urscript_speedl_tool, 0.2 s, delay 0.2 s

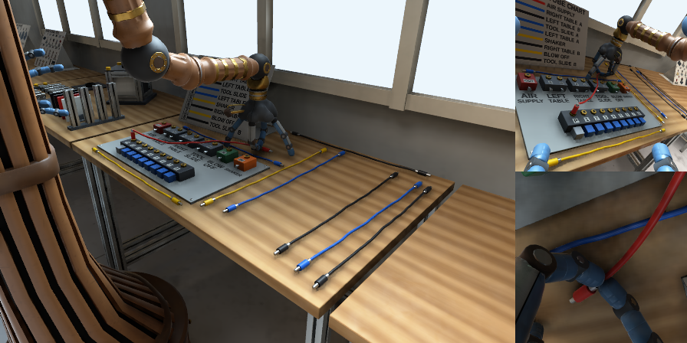R 0 492 1192, 0 100 0, 35 0 94, 0, tips 0 -9 165, 121 0 174, 0 10 165, -122 0 174. L -664 261 1173, 98 -1 19, 5 -95 -32, 195, tips 0 110 179, 110 0 179, 0 -109 179, -109 0 179. Camera 505, 0 44 90, 100 0 0

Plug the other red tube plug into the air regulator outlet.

speedl(in_tool([0.000, 0.000, 0.000, 0.00, 0.00, 0.00]), a=5) # right
rq_move(242) # right
set_thumb([0.000, -0.051, 0.009]) # right
set_index([0.079, 0.000, -0.057]) # right
set_middle([0.000, 0.060, 0.014]) # right
set_ring([-0.079, 0.000, -0.057]) # right
speedl(in_tool([0.000, 0.000, 0.000, 0.00, 0.00, 0.00]), a=5) # left
rq_move(0) # left
set_thumb([0.000, 0.000, 0.000]) # left
set_index([0.000, 0.000, 0.000]) # left
set_middle([0.000, 0.000, 0.000]) # left
set_ring([0.000, 0.000, 0.000]) # left
